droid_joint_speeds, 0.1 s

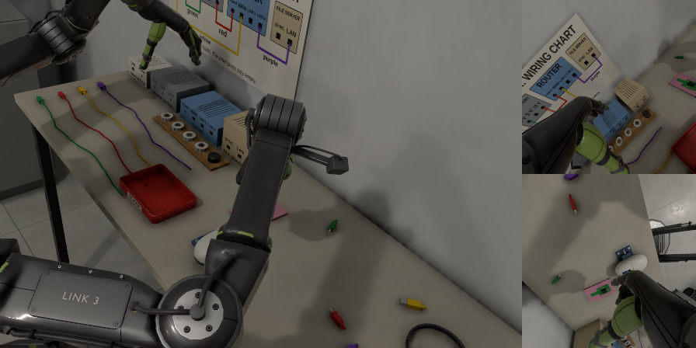R joints 91 41 -67 90 -85 90 15, 563 -138 157, 62 59 -51, -51 -20 -84, 72, tips 15 -12 123, 16 105 124, 6 44 75, -10 40 66, -22 39 60. L joints 88 41 -42 106 65 -115 47, 483 216 240, 0 0 -100, -100 0 0, 96, tips 15 12 123, 21 -106 124, 4 -106 125, -13 -107 122, -28 -104 102. Torso joints 281. Base. Camera 153 -697 685, 44 67 -60, 87 -47 12

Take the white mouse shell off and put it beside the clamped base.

[-0.13, 0.04, 0.01, 0.01, 0.23, -0.05, 1.33, 0.25, 0.000, 0.000, 0.000, 0.000, 0.000, 0.000, 0.000, 0.000, 0.000, 0.000, 0.000, 0.000, 0.000, 0.000, 0.000, 0.00, 0.00, 0.00, 0.00, 0.00, 0.00, 0.00, 0.00, 0.000, 0.000, 0.000, 0.000, 0.000, 0.000, 0.000, 0.000, 0.000, 0.000, 0.000, 0.000, 0.000, 0.000, 0.000, -0.001, 0.000, 0.000, 0.00]
